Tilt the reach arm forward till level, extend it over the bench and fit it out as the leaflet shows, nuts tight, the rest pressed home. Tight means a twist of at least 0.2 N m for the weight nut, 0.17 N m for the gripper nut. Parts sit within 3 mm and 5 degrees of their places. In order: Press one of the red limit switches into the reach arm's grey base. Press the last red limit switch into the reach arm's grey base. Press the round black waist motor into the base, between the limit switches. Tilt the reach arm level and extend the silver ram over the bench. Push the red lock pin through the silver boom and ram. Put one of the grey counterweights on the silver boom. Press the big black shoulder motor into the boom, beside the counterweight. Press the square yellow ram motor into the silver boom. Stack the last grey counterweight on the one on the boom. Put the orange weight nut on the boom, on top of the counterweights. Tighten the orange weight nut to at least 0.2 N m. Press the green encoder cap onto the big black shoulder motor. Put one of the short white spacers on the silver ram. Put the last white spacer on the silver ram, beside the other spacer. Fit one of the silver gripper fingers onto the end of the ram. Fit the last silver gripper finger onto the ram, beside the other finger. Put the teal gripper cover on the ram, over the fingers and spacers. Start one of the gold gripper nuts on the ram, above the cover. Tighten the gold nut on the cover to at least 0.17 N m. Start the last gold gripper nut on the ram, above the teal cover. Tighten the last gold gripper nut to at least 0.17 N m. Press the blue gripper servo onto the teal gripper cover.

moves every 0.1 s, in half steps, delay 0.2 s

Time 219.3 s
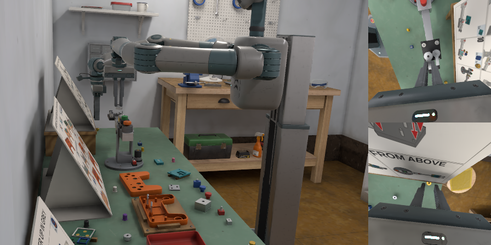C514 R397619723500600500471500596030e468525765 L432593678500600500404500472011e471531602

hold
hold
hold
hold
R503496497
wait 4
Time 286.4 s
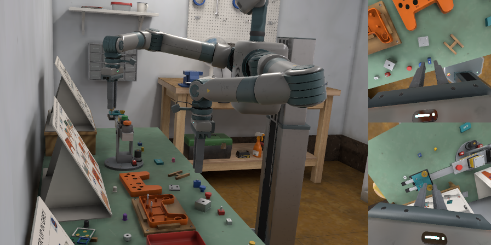C514 R428592659500600500477500403019e463518737 L518619557500600500487500599029e583537503

R502516501
R501514503
hold
R503502503
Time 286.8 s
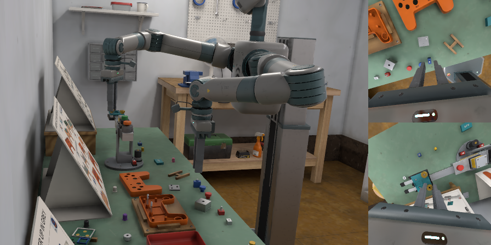C514 R428594659499600500477500403019e463519737 L518619557500600500487500599029e583537503

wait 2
R503502503500546500500
R503502503500592500500e502492494
R503502503498628499500
R503502503498638499500e502486494
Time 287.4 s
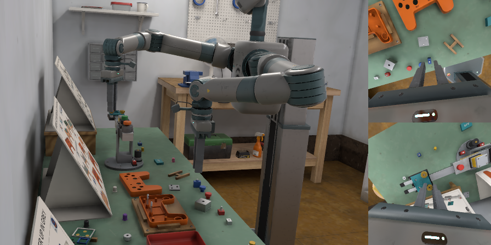C514 R428594659499600500472500404019e463519737 L518619557500600500487500599029e582537503

R503502503500642500500
R503502503500644500500e503482491
R503502503500644500500
R505500504500644500500
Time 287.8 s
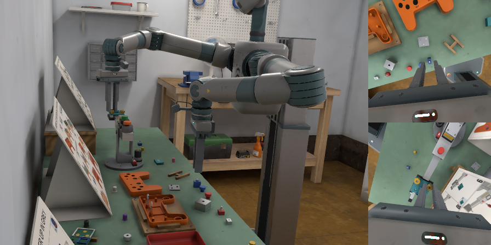C514 R428594659500600500414499449019e464516736 L518619557500600500487500599029e583537503

R505500504500644500500e503482491
R505500504500644500500
R505500504500644500500e505476487
R505500504498644499500
